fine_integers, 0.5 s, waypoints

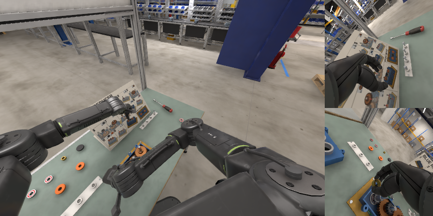R 290 122 1011, 0 0 -100, 62 78 0, 18, tips 13 24 104, 20 54 105, 5 55 105, -9 35 47, -18 35 42. L 624 14 1042, 0 1 -100, -96 29 0, 36, tips 12 -15 105, 20 -64 105, 6 -64 105, -8 -33 56, -18 -33 50. Base. Head -20 45. Camera 136 -29 1562, 65 -24 -72, -34 -94 0
28976,12218,101057,-10363,-29642,2,1761,1254,2422,10436,1966,5406,10492,495,5479,10482,-880,3536,4677,-1841,3544,4242,62353,1379,104163,-18729,25178,99,3626,1230,-1489,10468,2020,-6379,10519,569,-6370,10533,-824,-3344,5577,-1788,-3265,4997,0,0,0,-3517,7929

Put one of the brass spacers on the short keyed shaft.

28573,12351,101167,-10364,-29669,2,289,1344,3557,10136,1897,4955,10372,490,4983,10285,-899,3552,4662,-1805,3546,4231,61962,1510,104399,-18725,25164,68,3612,1216,-1499,10468,2044,-6367,10521,634,-6342,10508,-828,-3336,5578,-1739,-3267,4928,1877,-548,-2,-3517,7930
